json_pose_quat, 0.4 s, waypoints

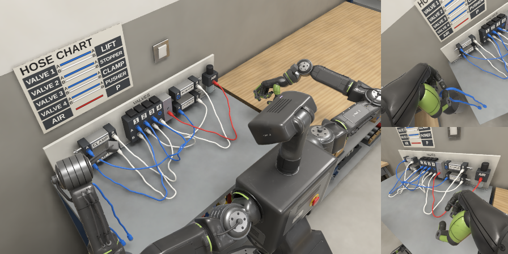R 362 -338 183, -17 65 -74, 97 26 0, 15, tips 17 26 107, 17 68 108, 6 44 74, -10 41 66, -22 39 60. L 333 475 393, 0 -11 -99, -100 0 0, 0, tips 18 -36 107, 19 -52 108, 7 -43 67, -10 -41 60, -21 -40 55. Base. Camera -284 616 1147, 55 -46 -70, -67 -74 -4
{"right": {"position": [0.362, -0.338, 0.183], "rotation": [0.284, -0.568, -0.740, -0.221], "gripper": 0.015, "thumb": [0.017, 0.026, 0.107], "index": [0.017, 0.068, 0.108], "middle": [0.006, 0.044, 0.074], "ring": [-0.010, 0.041, 0.066], "little": [-0.022, 0.039, 0.060]}, "left": {"position": [0.333, 0.475, 0.393], "rotation": [0.037, 0.707, -0.706, 0.037], "gripper": 0.000, "thumb": [0.018, -0.036, 0.107], "index": [0.019, -0.052, 0.108], "middle": [0.007, -0.043, 0.067], "ring": [-0.010, -0.041, 0.060], "little": [-0.021, -0.040, 0.055]}, "base": [0.000, 0.000, 0.000]}

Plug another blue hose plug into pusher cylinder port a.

{"right": {"rotation": [0.285, -0.568, -0.740, -0.221], "index": [0.016, 0.068, 0.108], "ring": [-0.010, 0.040, 0.066], "little": [-0.021, 0.039, 0.060]}, "left": {"thumb": [0.018, -0.039, 0.105], "index": [0.020, -0.049, 0.107], "middle": [0.006, -0.043, 0.067]}}
